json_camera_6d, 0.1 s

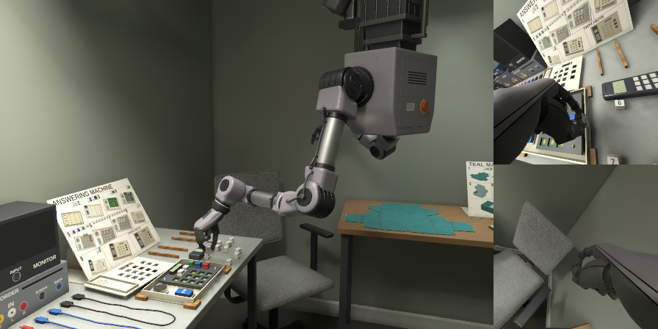R 404 -111 1979, 1 99 14, -66 -10 75, 0, tips 33 78 94, 26 110 121, 5 40 64, -11 37 59, -27 36 54. L -134 285 1298, 11 98 13, 98 -13 12, 5, tips 14 -32 124, 22 -61 125, 5 -43 67, -12 -41 59, -27 -38 54. Base. Camera 543, -1 -99 -14
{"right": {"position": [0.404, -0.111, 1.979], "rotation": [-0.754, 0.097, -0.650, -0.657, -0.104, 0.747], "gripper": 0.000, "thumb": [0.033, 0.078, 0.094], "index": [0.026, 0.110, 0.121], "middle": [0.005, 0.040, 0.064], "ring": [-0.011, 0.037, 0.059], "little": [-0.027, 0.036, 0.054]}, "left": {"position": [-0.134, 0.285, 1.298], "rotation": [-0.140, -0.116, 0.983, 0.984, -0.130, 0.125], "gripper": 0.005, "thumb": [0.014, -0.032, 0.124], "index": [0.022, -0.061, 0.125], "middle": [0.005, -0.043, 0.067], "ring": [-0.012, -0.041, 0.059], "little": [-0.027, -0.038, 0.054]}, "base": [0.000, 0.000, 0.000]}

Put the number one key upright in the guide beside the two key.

{"right": {"position": [0.404, -0.112, 1.980], "rotation": [-0.754, 0.098, -0.650, -0.657, -0.104, 0.747], "gripper": 0.000, "thumb": [0.033, 0.078, 0.094], "index": [0.027, 0.110, 0.121], "middle": [0.005, 0.040, 0.064], "ring": [-0.011, 0.037, 0.059], "little": [-0.027, 0.036, 0.054]}, "left": {"position": [-0.145, 0.288, 1.283], "rotation": [-0.305, -0.103, 0.947, 0.945, -0.153, 0.288], "gripper": 0.000, "thumb": [0.016, -0.038, 0.122], "index": [0.022, -0.056, 0.124], "middle": [0.005, -0.043, 0.067], "ring": [-0.011, -0.041, 0.060], "little": [-0.027, -0.038, 0.055]}, "base": [0.000, 0.000, 0.000]}
